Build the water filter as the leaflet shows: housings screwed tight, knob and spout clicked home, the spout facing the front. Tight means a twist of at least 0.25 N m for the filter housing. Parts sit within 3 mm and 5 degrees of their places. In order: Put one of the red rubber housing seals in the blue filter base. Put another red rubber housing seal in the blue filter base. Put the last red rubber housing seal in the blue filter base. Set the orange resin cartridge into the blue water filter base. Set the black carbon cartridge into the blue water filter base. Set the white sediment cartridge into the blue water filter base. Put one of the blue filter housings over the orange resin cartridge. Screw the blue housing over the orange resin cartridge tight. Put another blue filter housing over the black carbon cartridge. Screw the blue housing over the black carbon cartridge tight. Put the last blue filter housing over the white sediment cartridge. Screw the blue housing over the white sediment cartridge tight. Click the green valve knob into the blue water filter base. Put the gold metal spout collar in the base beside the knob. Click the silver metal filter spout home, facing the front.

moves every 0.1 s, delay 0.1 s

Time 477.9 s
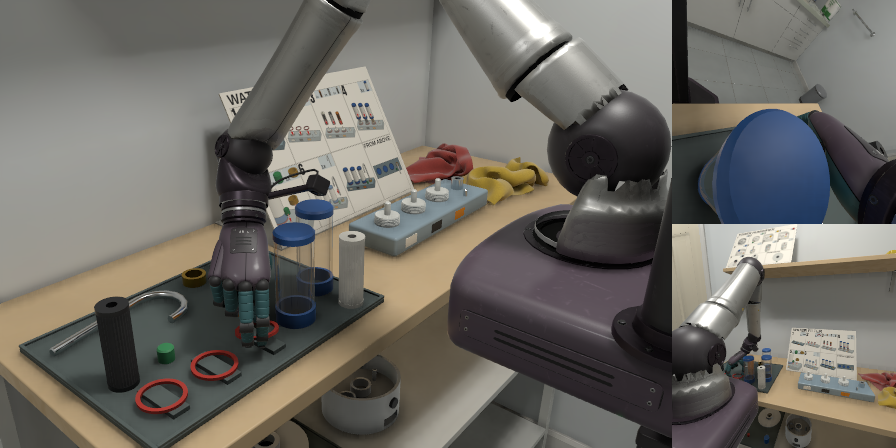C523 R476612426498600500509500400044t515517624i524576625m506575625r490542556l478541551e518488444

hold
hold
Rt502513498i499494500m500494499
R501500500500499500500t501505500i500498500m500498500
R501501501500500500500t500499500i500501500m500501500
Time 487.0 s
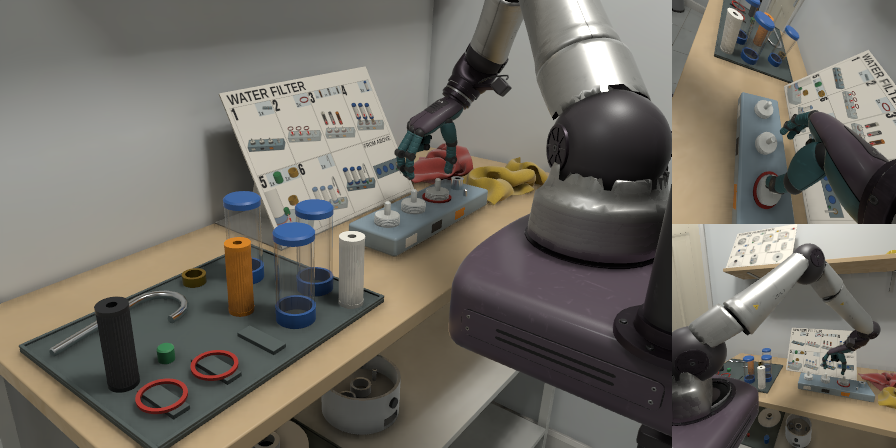C523 R545591531500600500405500468069t515505624i524588625m506589626r490540564l478540557e565488472

R464474434499504500500l500500501e489455449
R464475434499504500500r500500501l501500501e491459447
R463477434500505501500e493463446
R463478433500505501500
R463480433500504500500l500499501
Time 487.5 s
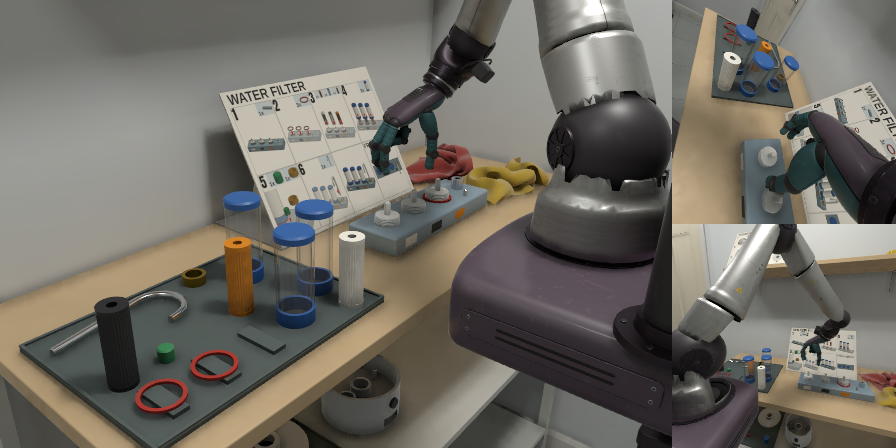C523 R531581506500600500403500474069t515505624i524588625m506589626r490540566l479540559e561471452

R464481433499503500500
R464484433499503500500m500499500
R463486433500503500500
R463489432
R463492432500502500500
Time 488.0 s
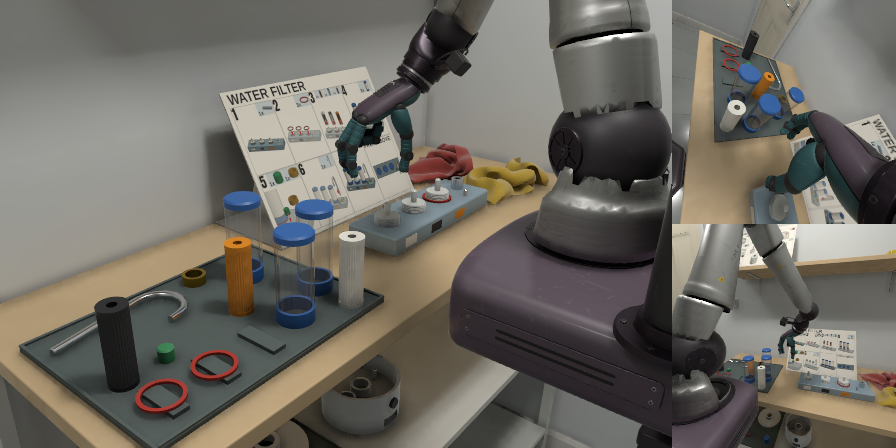C523 R517574481500600500402500479068t515505624i524588625m506588626r490540566l479539560e562461430

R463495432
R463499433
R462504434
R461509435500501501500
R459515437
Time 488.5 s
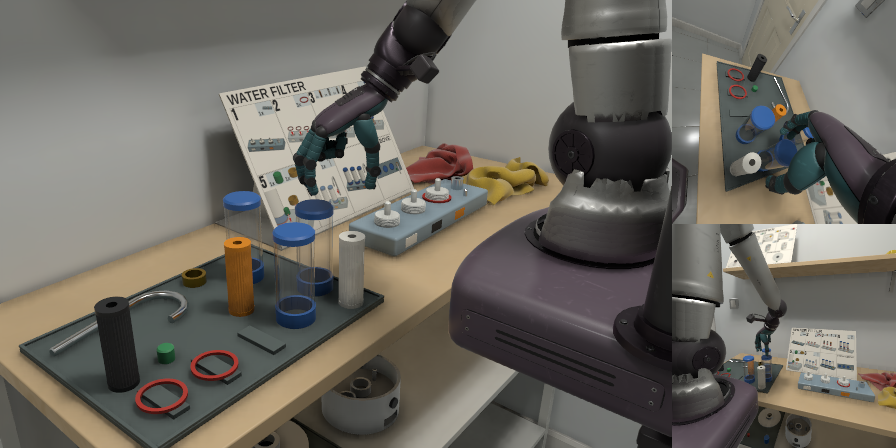C523 R502572454501600500402501481068t515505624i524588625m506588626r490540566l479539560e565457415

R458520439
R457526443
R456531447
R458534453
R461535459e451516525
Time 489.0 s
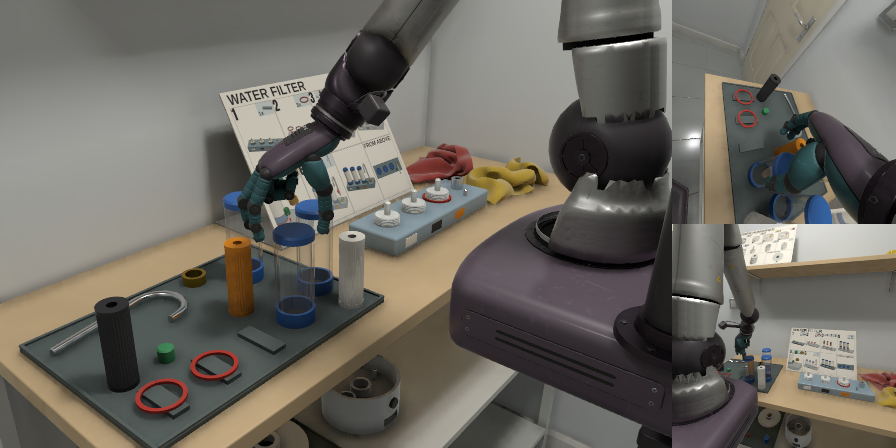C523 R485580431500600500402500482068t515505624i524588625m506588626r490540566l479539560e559458417

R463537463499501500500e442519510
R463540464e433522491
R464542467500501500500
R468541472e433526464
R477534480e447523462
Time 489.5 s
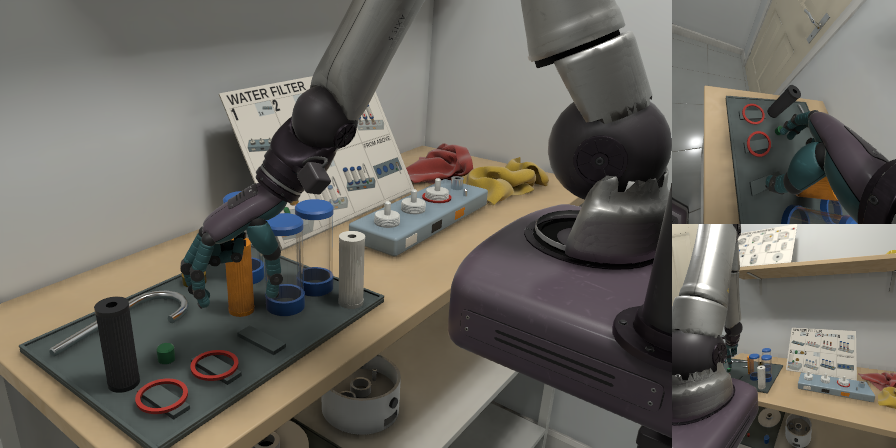C523 R470595416501600499402500482068t515505624i524588625m506588626r490540566l479539560e537465421

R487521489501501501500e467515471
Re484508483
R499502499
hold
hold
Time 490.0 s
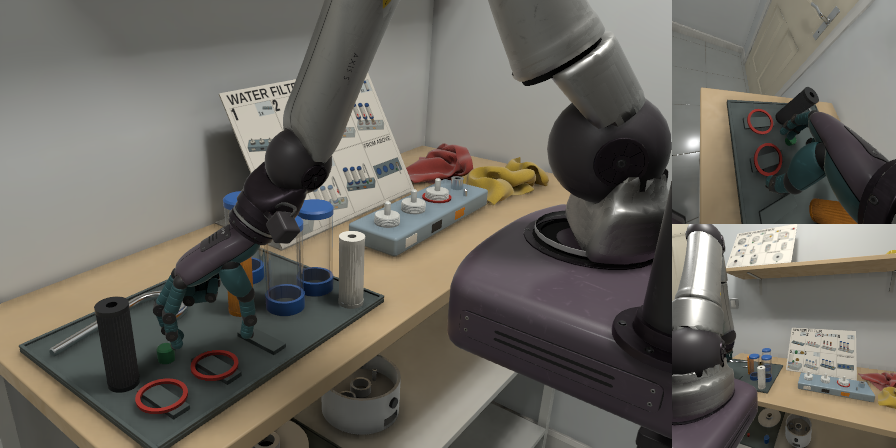C523 R464604410500600500401500483068t515505624i524588625m506588626r490540566l479539560e523471411

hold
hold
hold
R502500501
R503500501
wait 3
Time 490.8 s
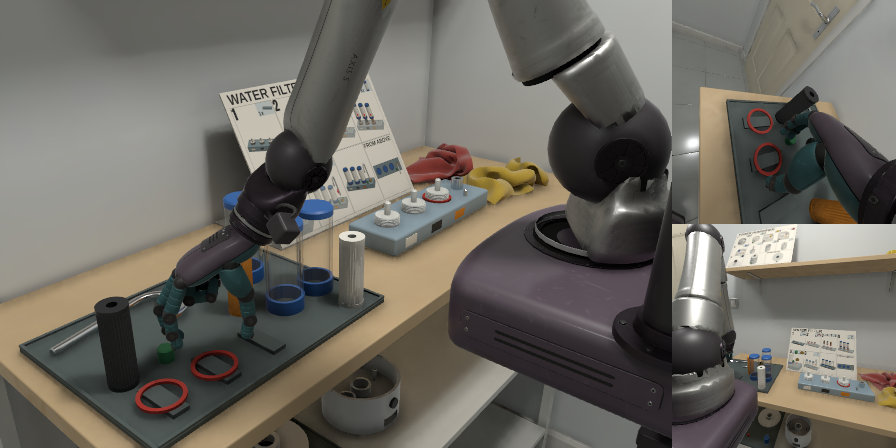C523 R464604411500600500401500483068t515505624i524588625m506588626r490540566l479539560e523471411

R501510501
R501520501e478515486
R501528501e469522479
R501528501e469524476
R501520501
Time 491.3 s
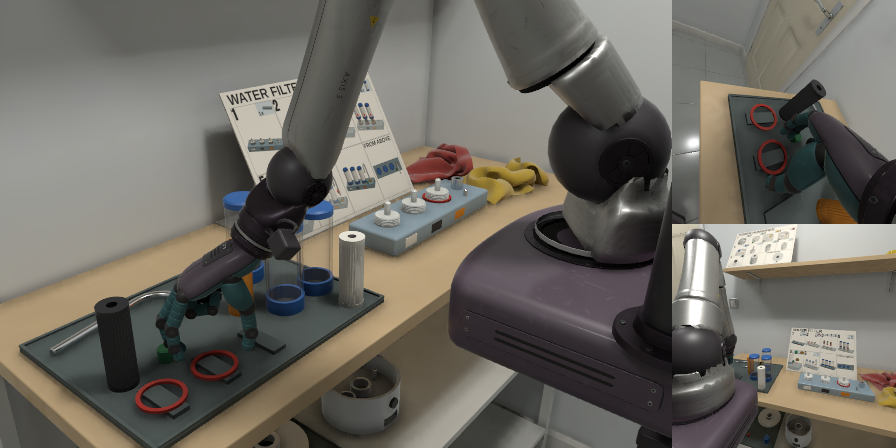C523 R464610411500600500401500483068t515505624i524588625m506588626r490540566l479539560e518475408

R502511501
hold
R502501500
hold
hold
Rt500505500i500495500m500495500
